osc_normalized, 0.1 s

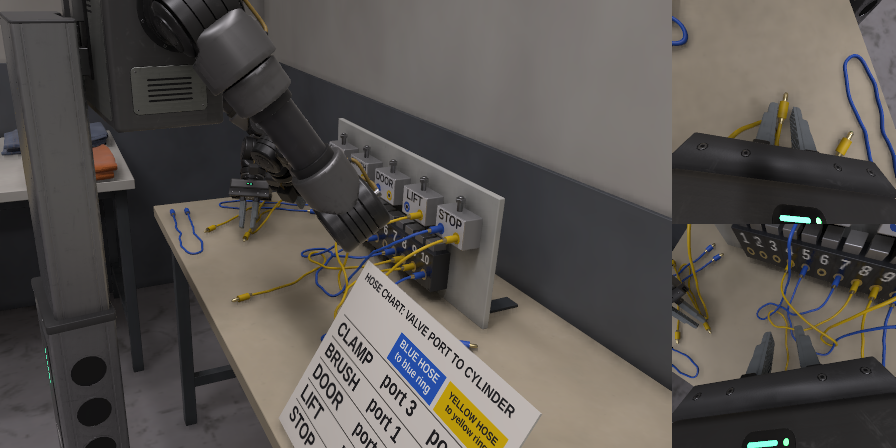R 400 21 196, 56 32 -76, 50 -87 0, 30. L 378 330 40, -33 -44 -84, -80 60 0, 19. Base. Camera -240 -1161 687, 48 80 -37, 86 -51 3

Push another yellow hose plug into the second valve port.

[0.000, 0.000, 0.000, 0.000, 0.000, 0.000, 0.46, 0.000, -0.001, -0.031, 0.000, 0.000, 0.000, 0.65, 0.000, 0.000, 0.000]
